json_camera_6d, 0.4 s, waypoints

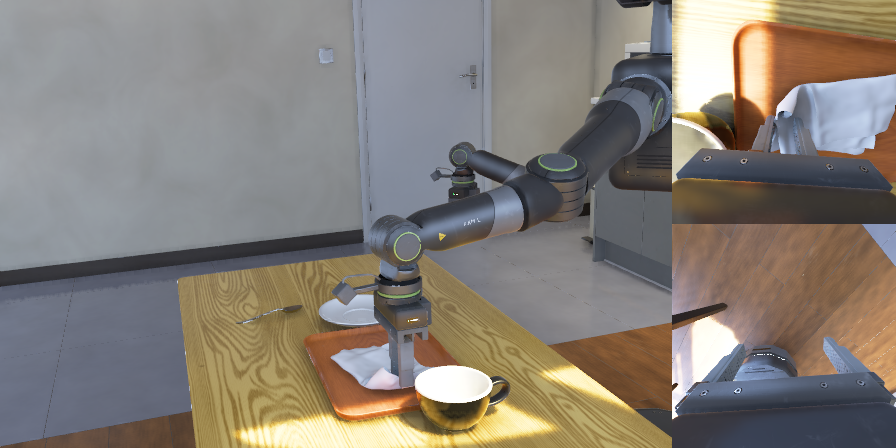R 369 6 2092, 6 97 24, 52 -24 82, 110. L 100 226 1095, 6 97 24, -25 -22 94, 26. Camera 1271, -6 -97 -24
{"right": {"position": [0.369, 0.006, 2.092], "rotation": [-0.854, -0.077, 0.515, 0.517, -0.239, 0.822], "gripper": 0.110}, "left": {"position": [0.100, 0.226, 1.095], "rotation": [-0.965, 0.116, -0.233, -0.254, -0.218, 0.942], "gripper": 0.026}}

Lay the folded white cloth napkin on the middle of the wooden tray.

{"right": {"position": [0.369, 0.006, 2.092], "rotation": [-0.854, -0.078, 0.515, 0.517, -0.238, 0.822], "gripper": 0.110}, "left": {"position": [0.097, 0.190, 1.090], "rotation": [-0.966, 0.115, -0.233, -0.254, -0.218, 0.942], "gripper": 0.026}}
